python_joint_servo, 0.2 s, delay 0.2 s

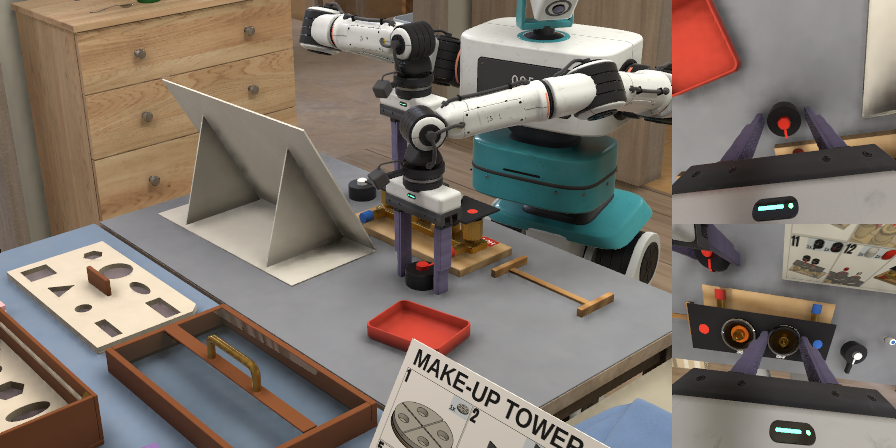R joints 112 23 -91 95 111 -96 86, 427 -65 98, 0 0 -100, -24 -97 0, 59. L joints 108 2 -119 47 123 -83 25, 595 62 13, 0 0 -100, -23 -97 0, 76. Torso joints 205. Base. Camera 1863 886 791, -72 -57 -41, -61 79 -3
right.servo_j([1.954, 0.406, -1.585, 1.662, 1.936, -1.669, 1.510])
right.gripper.move(0.059)
left.servo_j([1.886, 0.031, -2.084, 0.813, 2.145, -1.449, 0.432])
left.gripper.move(0.076)
torso.move(0.205)
base.move(0.000, 0.000, 0.000)

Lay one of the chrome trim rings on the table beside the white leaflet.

right.servo_j([1.963, 0.404, -1.576, 1.652, 1.945, -1.683, 1.507])
right.gripper.move(0.049)
left.servo_j([1.901, 0.031, -2.075, 0.812, 2.147, -1.465, 0.434])
